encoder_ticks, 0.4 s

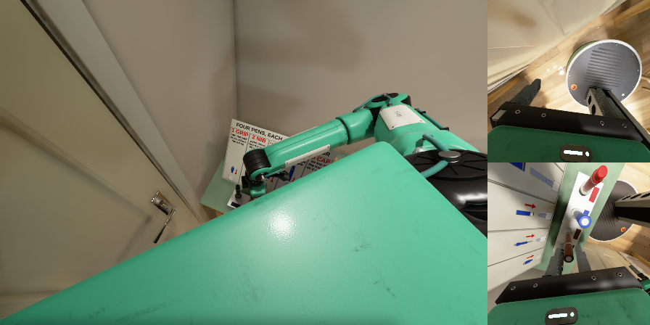R joints 49 49 -96 123 -134 76 10, 347 -185 966, 0 1 -100, -95 31 0, 27. L joints -36 24 -19 95 8 -53 25, 130 289 706, 0 0 -100, 0 -100 0, 110. Torso joints 900. Base. Head -26 60. Camera 112 -29 1674, 45 -22 -87, -43 -90 0
2602,2600,961,3451,525,2916,2160,27,1639,2321,1827,3128,2141,1444,2332,110,900,0,0,2048,1755,2733

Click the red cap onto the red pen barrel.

2620,2610,974,3484,542,2944,2167,34,1639,2321,1827,3127,2141,1444,2332,110,901,0,0,2048,1755,2732
